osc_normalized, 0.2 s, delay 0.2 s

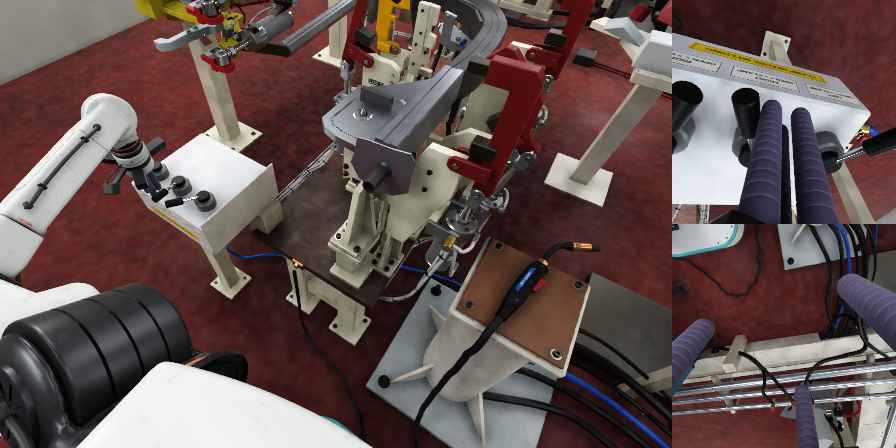R 444 -342 1104, 0 0 -100, 80 60 0, 116. L 350 777 765, 4 14 -99, -51 86 10, 12. Camera 114 44 1437, 49 34 -80, 57 -82 0

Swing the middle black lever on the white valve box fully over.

[0.000, -0.001, 0.000, 0.000, 0.000, 0.000, -1.00, 0.002, -0.028, -0.006, 0.000, 0.000, 0.000, 0.79]
